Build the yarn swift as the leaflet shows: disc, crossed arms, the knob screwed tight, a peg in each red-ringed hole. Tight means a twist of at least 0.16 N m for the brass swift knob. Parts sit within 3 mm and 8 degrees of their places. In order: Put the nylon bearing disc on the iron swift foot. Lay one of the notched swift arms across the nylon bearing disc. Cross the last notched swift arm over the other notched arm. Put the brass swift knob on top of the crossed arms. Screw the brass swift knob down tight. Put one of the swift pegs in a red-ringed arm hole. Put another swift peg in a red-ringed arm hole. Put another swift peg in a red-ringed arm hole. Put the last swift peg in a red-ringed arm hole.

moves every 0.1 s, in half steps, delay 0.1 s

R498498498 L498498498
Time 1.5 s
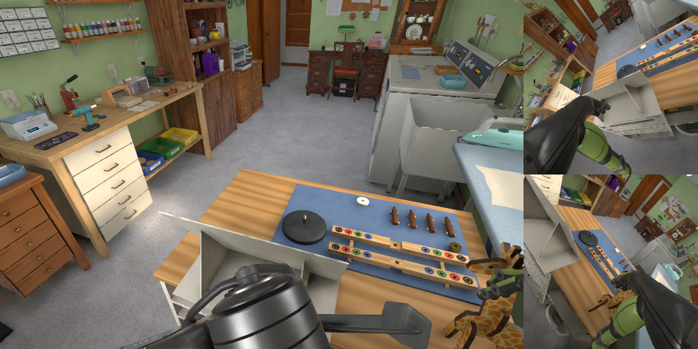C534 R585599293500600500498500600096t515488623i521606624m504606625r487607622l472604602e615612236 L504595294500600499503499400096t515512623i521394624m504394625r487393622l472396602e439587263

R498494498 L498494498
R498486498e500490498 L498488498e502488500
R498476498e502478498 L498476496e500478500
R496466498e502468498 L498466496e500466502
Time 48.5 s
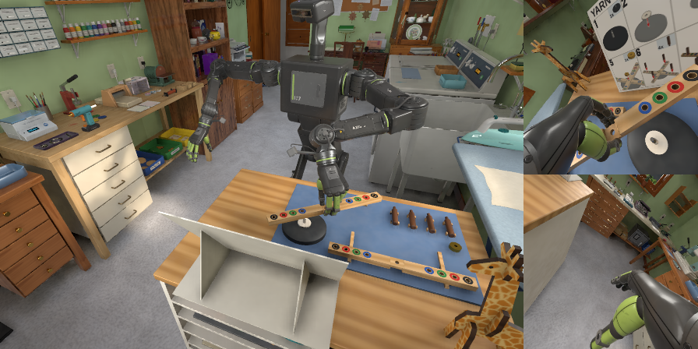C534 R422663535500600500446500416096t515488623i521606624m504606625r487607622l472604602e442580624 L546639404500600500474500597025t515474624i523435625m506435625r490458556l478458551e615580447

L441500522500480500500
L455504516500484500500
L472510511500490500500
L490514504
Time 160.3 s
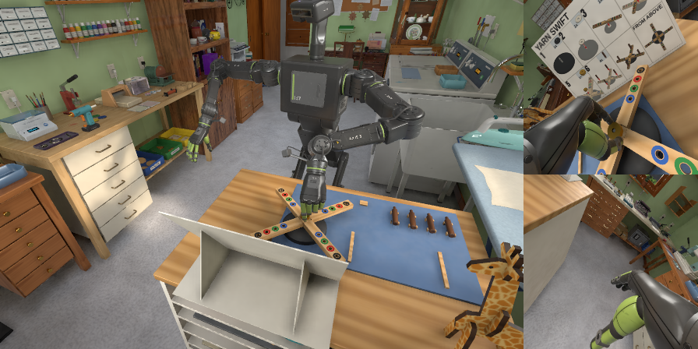C534 R422663535500600500447500416096t515488623i521606624m504606625r487607622l472604602e442580624 L532650409500600500529500596015t519473624i515432625m506455562r490457556l478458551e615588447

L502498500500516500500
L504498500500512500500
L506498500500510500500t495489497i503514496
L506498500500510502500
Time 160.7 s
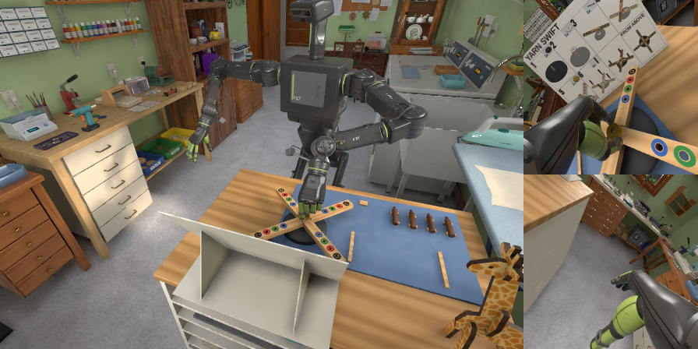C534 R422663535500600500446500416096t515488623i521606624m504606625r487607622l472604602e442580624 L532650410500600500540499591015t519473624i515432625m506455562r490457556l478458550e617588448

L504498500500510502500
L502498500500510500500
L502498502500512500500
L502498502500514500500t495489497i502513497
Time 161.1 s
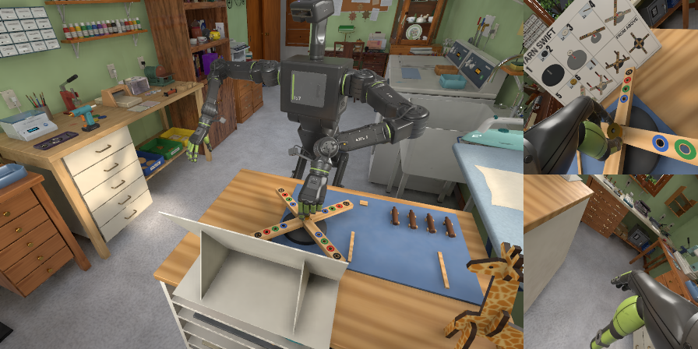C534 R422663535500600500447500416096t515488623i521606624m504606625r487607622l472604602e442580624 L532650409500600501547499588014t518473624i515433625m506455562r490457556l478458550e618588448

L502498502500520500500
L502498502500526500500
L502498502500530502500
L502498500500524502500t494490497
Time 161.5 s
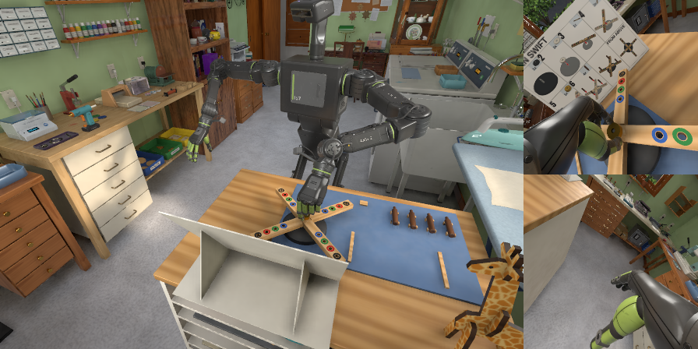C534 R422663535500600500447500416096t515488623i521606624m504606625r487607622l472604602e442580624 L532650409500600500560499580015t518473624i515432625m506455562r490457556l478458550e620588448

L502498500500516500500
L502498502500512500500
L502498502500512500500
L502498502500512500500
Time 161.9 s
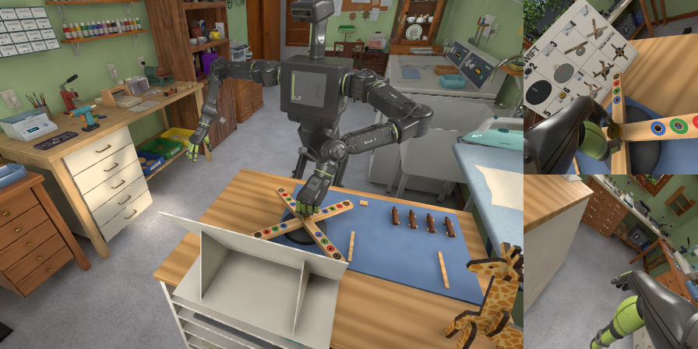C534 R422663535500600500446500416096t515488623i521606624m504606625r487607622l472604602e442580624 L532650409500600500569500573015t517473624i515432625m506455562r490457556l478458550e622587449

L504498500500512500500
L506498498500510500500
L504498500500510500500
L504498500500512500500
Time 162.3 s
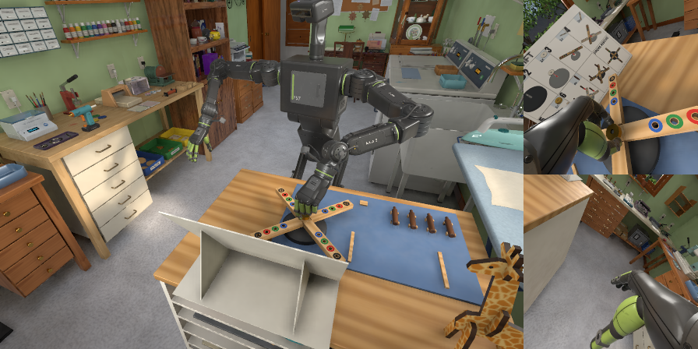C534 R422663535500600499446500416096t515488623i521606624m504606625r487607622l472604602e442580624 L532650410500600501574499567015t516473624i516433625m506455562r490457556l478458550e622587449

L504498498500520500500
L504498498500528500500
L506498498500528500500
L506498498500518502500
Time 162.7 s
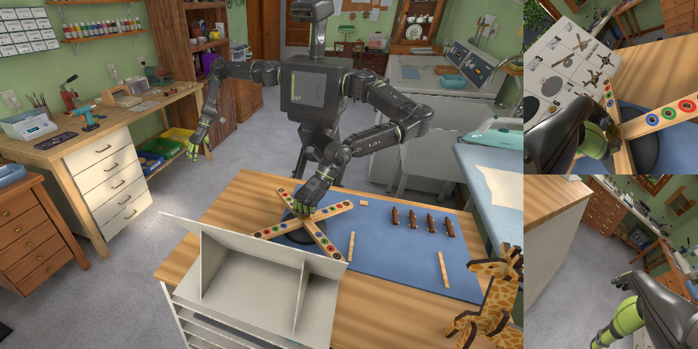C534 R422663535500600499446500416096t515488623i521606624m504606625r487607622l472604602e442580624 L531650410501600501584499554014t517474624i516433625m506455562r490457556l478458550e622587449

hold
L506498498500502500500
Lt494489497
hold
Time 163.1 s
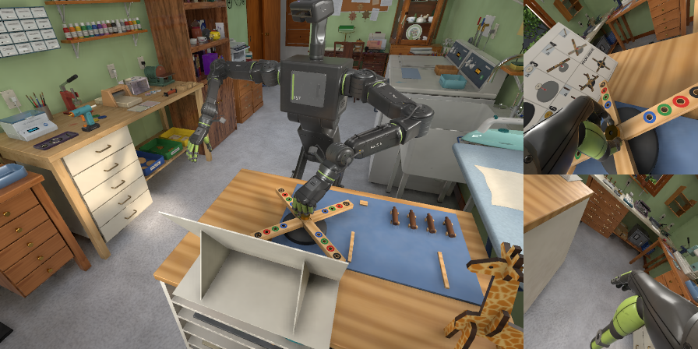C534 R422663535500600499446500416096t515488623i521606624m504606625r487607622l472604602e442580624 L531650411500600501587500549014t517473624i516434625m506455562r490457556l478458550e623588449

L506496494498502500500
L506498496498520500500
L506498496500538500500
L506498496500546500500
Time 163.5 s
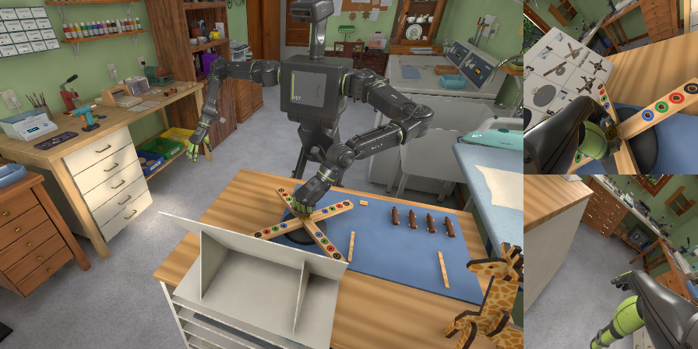C534 R422663535500600499446500416096t515488623i521606624m504606625r487607622l472604602e442580624 L531650411500600501591500541013t516473624i516435625m506455562r490457556l478458550e622588449

L504498496500548500500
L504498500500554500500
L504496500498560500500
L504496498498562502500
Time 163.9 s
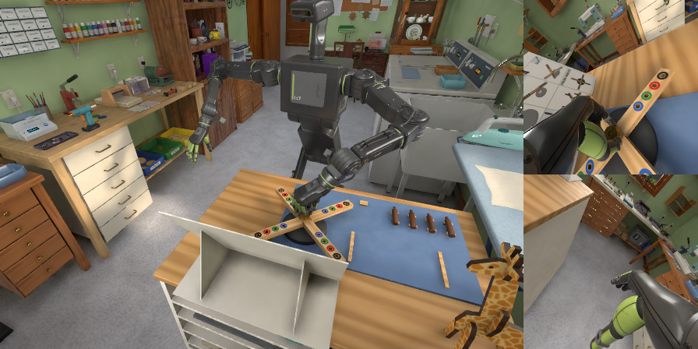C534 R422663535500600499447500416096t515488623i521606624m504606625r487607622l472604602e442580624 L532650411501600501600499504012t517472624i516436625m506455562r490457556l478458550e619591449

L502496496500556502500
L502496496500550502500
L502496494498548500500t492491498i501507498
L500496494498546500500i500505499
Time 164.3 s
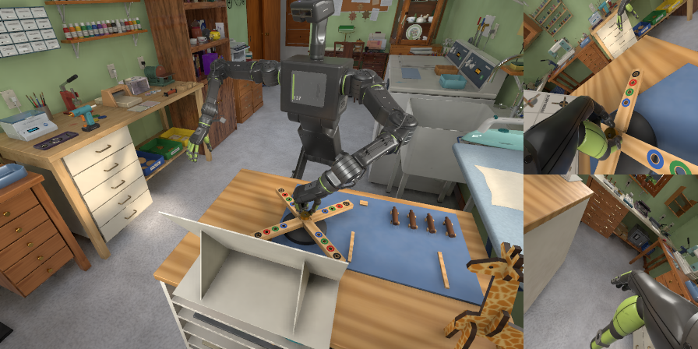C534 R422663535500600499447500415096t515488623i521606624m504606625r487607622l472604602e442580624 L532650412500600501594500465008t519470623i517440624m506455562r490457556l478458550e611594448

L498496494500530502500
Li501505498
Lt496490497i501508497
L496496494498500500500
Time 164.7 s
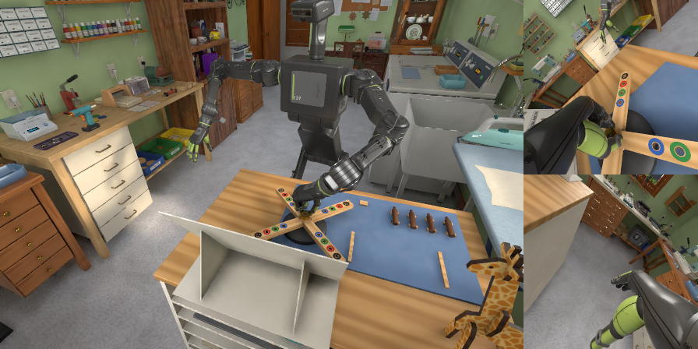C534 R422663535500600499447500415096t515488623i521606624m504606625r487607622l472604602e442580624 L533650412500600501586500450006t521469624i517440624m506455562r490457556l478458550e604595448

Lt495490497i500508498
hold
L502498500500500500500t495491498
Lt494495499i500502499m500500502r500501502l500501501
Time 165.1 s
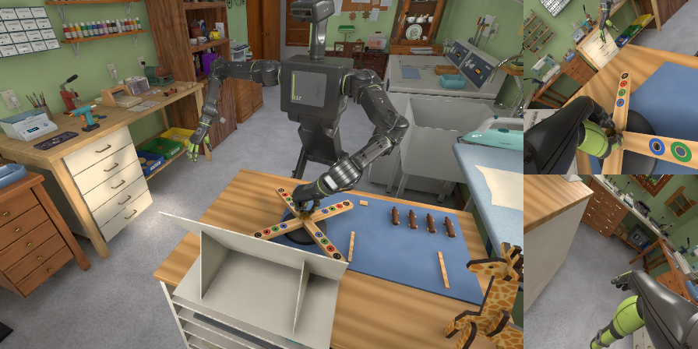C534 R422663535500600499447500416096t515488623i521606624m504606625r487607622l472604602e442580624 L532650412501600501586500449005t523468623i516441624m506455562r490457556l478458550e603594448

L500500498t493505500i499492501m500501504r500501504l501501503
Lt493511501i499486502m500501509r500503507l501502507
Lt493512501i499486502m500501506r500502507l500501505
Lt492510500i500493500r500501505
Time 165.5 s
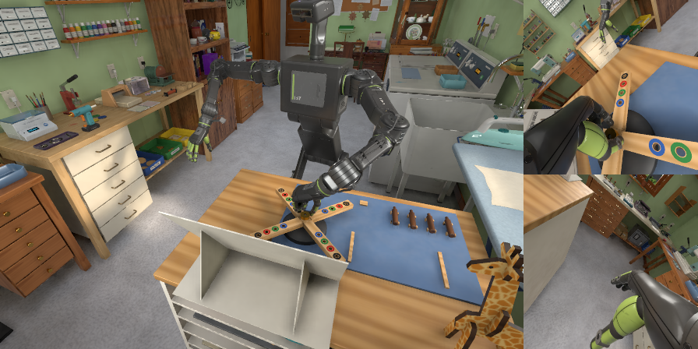C534 R422663535500600500446500416096t515488623i521606624m504606625r487607622l472604602e442580624 L532650412501600501586500449018t519476624i515430626m506457569r490459562l479460556e604595448

Lt495506500m500500502l500500502
Lt498501500m500500504r500500502
Lt501498500r500500501
Ll501500501
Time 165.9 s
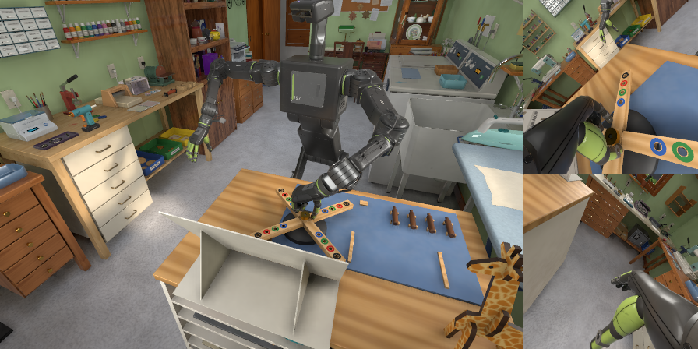C534 R422663535500600500446500416096t515488623i521606624m504606625r487607622l472604602e442580624 L532650412501600501586500449026t513483624i515426625m506457573r490460566l478460558e604595448

hold
Lt501499500
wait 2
L504498500500490500500
L504498498500470500500
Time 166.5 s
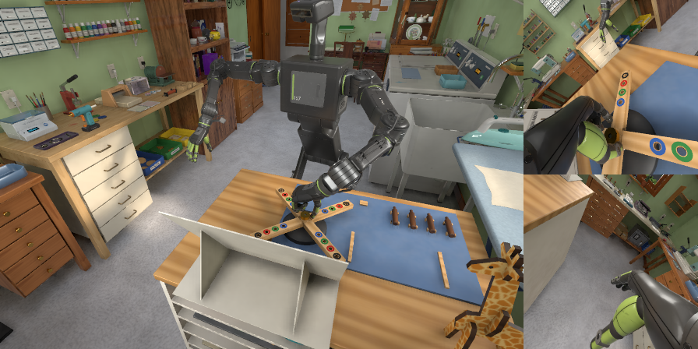C534 R422663535500600500446500416096t515488623i521606624m504606625r487607622l472604602e442580624 L532650412501600501586500449024t515480624i515426625m506457574r490460566l479460559e604595448

L506498498500456500500
L506498498500452500500
L506498498500450500500
L506498498500448502500
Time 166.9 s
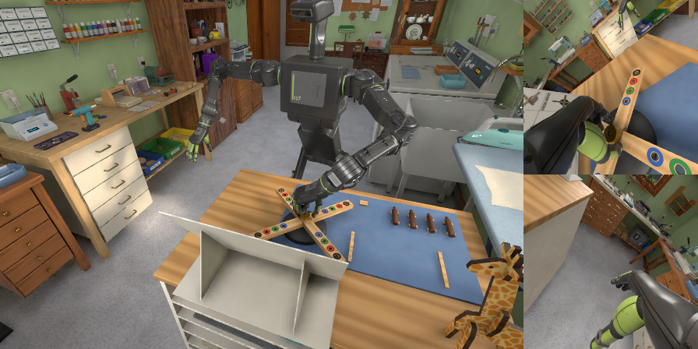C534 R422663535500600499447500416096t515488623i521606624m504606625r487607622l472604602e442580624 L533650411501600501597499475024t515480624i515426625m506457574r490460566l479460559e612595448

L504498500500446502500
L504498500500446500500
L502496500500446500500
L502498500500448500500
